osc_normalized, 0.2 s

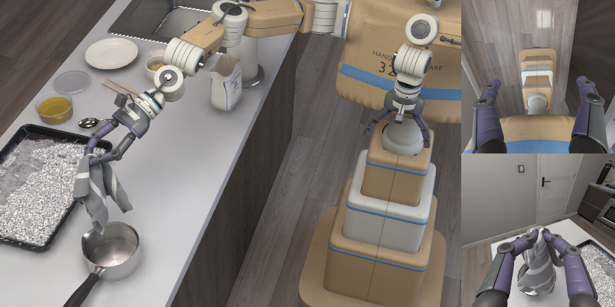R 692 -623 1256, 83 -44 -34, -47 -88 0, 0, tips 0 -5 146, 0 11 147. L 283 -18 1119, 0 0 -100, 0 -100 0, 126, tips 0 75 146, 0 -74 147. Camera 1513 -12 2239, -66 -24 -71, -32 95 -2

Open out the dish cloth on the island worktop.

[0.000, 0.000, 0.000, 0.000, 0.000, 0.000, 0.99, 0.000, 0.000, 0.000, 0.000, 0.000, 0.000, 0.000, 0.000, 0.000, 0.000, 0.000, 0.000, -1.00, 0.000, 0.000, 0.000, 0.000, 0.000, 0.000]
